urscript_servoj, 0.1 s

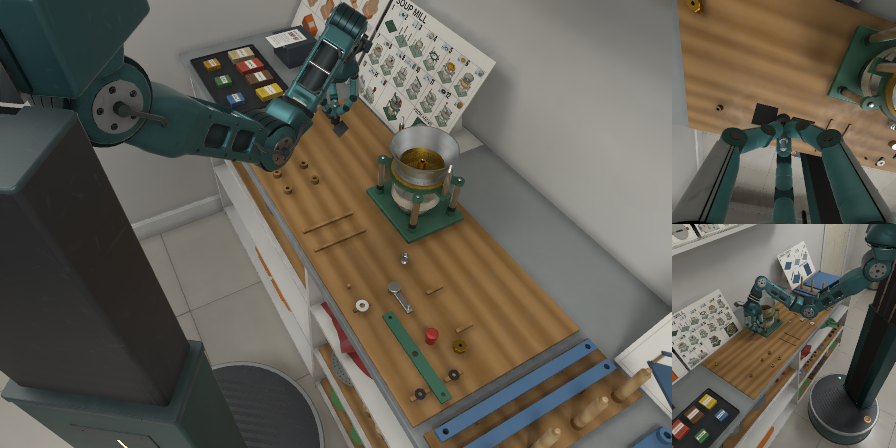R joints 30 41 83 31 -95 140, 569 -217 201, 1 1 -100, -93 -36 -1, 3, tips 0 -10 152, 8 4 152, -9 5 152. Torso joints 716. Base. Camera -348 -338 864, 65 8 -76, 13 -99 0
servoj([0.5254, 0.7143, 1.4451, 0.5359, -1.6579, 2.4371])
rq_move(250)
set_thumb([0.000, -0.010, 0.152])
set_index([0.008, 0.004, 0.152])
set_middle([-0.009, 0.005, 0.152])
set_torso([0.716])
set_base([0.000, 0.000, 0.0000])

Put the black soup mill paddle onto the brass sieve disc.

servoj([0.6451, 0.7864, 1.4252, 0.5919, -1.7586, 2.3860])
rq_move(208)
set_thumb([0.000, 0.014, 0.136])
set_index([-0.022, -0.013, 0.127])
set_middle([0.021, -0.013, 0.127])
set_base([0.000, 0.000, 0.0004])
